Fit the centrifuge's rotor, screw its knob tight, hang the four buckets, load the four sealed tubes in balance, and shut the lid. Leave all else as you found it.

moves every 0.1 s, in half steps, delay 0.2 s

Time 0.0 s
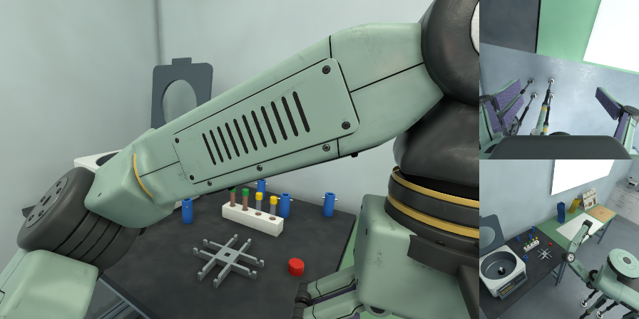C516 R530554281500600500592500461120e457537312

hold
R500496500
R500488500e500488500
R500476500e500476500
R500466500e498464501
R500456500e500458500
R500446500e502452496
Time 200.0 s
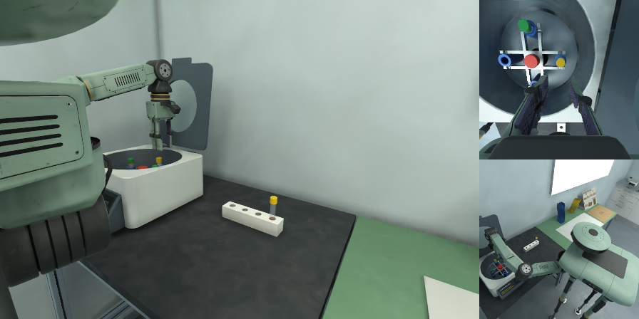C516 R437546456500600501556500583038e387511385

R568498444
R565498446
R564498449
R567500452
R569502455499500498500
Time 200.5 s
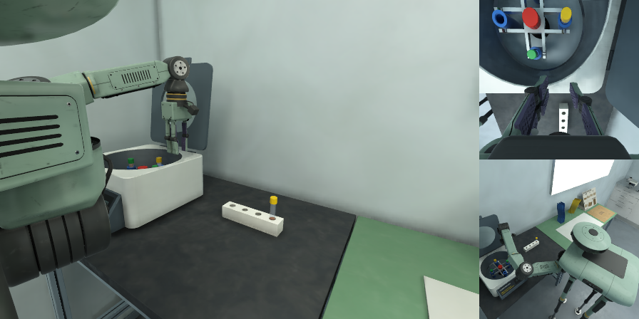C516 R456546441499600501556500583038e388508385

R572502456
R572504456
R572506458
R572510458
R569510458
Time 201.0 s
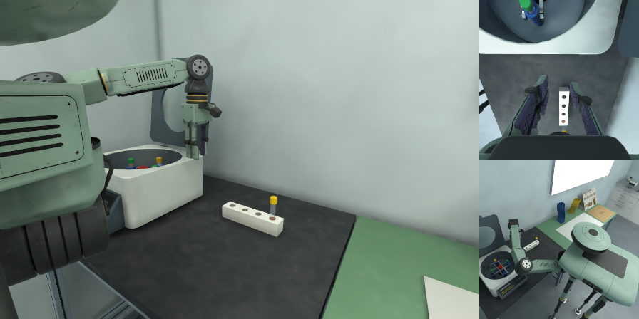C516 R473547431500600500555500583038e396506389

R572510458
R571508461
R568508464
R568506464e548514528
R569506461e551518529
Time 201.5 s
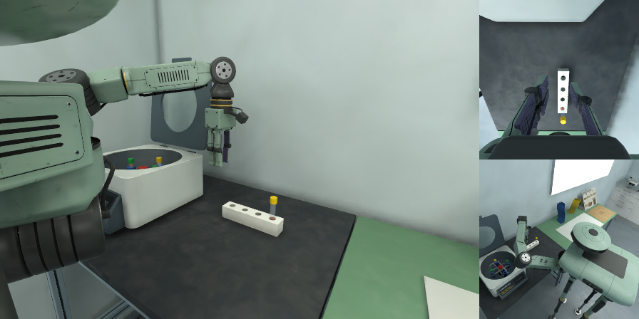C516 R491549420500600500555500583038e406504393

R569508461
R572506458
R572506458
R569512461
R564520465
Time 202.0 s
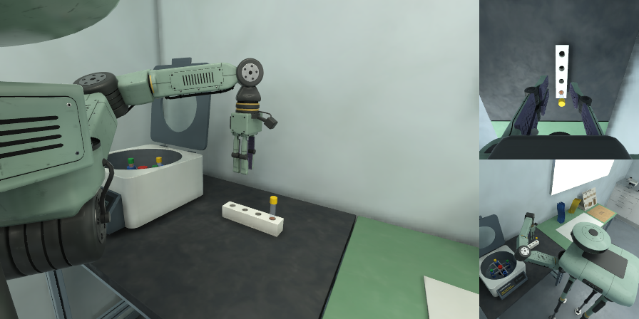C516 R511551409500600500555500583038e421505399

R555532469e550530521
R547544473e544546526
R534548481
R521540488
R511524494
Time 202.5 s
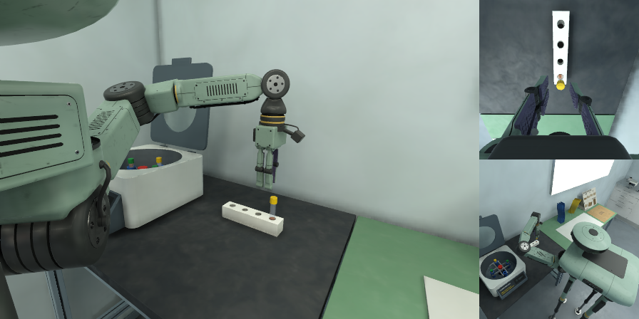C516 R523560402500600500555500583038e434511404

hold
hold
hold
hold
R503514500
R506530501
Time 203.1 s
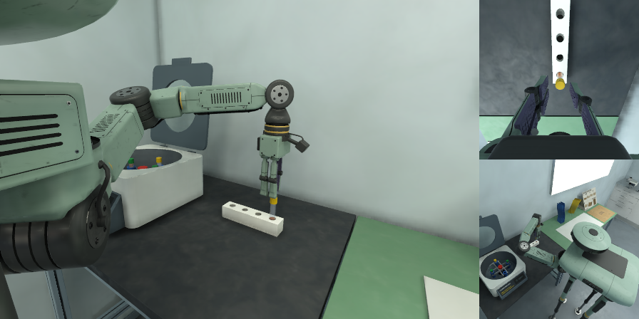C516 R524563402500600500555500583038e435512404

R507538499
R504534499
R502520499
R500508500
hold
